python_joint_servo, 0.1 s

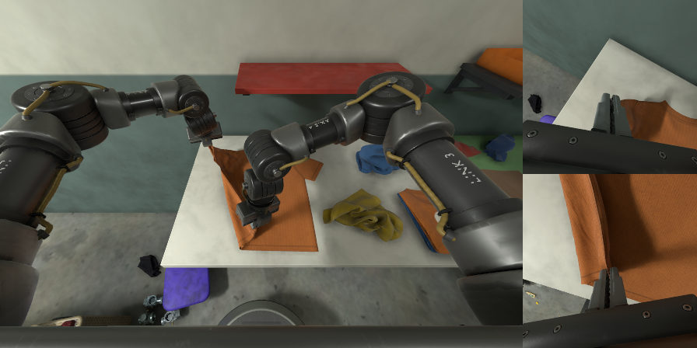R joints 95 0 -107 111 -66 -3 -9, 393 19 856, 0 11 -99, 48 -87 -10, 3. L joints 94 20 -101 79 -72 -31 -15, 714 211 928, 57 18 -80, 30 -95 0, 3. Torso joints 700. Base. Head 0 49. Camera 129 0 1393, 66 0 -75, 0 -100 0
right.servo_j([1.665, -0.003, -1.865, 1.944, -1.155, -0.055, -0.151])
right.gripper.move(0.003)
left.servo_j([1.639, 0.343, -1.766, 1.381, -1.259, -0.535, -0.261])
left.gripper.move(0.003)
torso.move(0.700)
base.move(0.000, 0.000, 0.000)
head.move(-0.002, 0.850)

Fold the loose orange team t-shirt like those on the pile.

right.servo_j([1.663, -0.013, -1.838, 1.965, -1.148, -0.072, -0.084])
right.gripper.move(0.005)
left.servo_j([1.639, 0.344, -1.765, 1.388, -1.264, -0.537, -0.253])
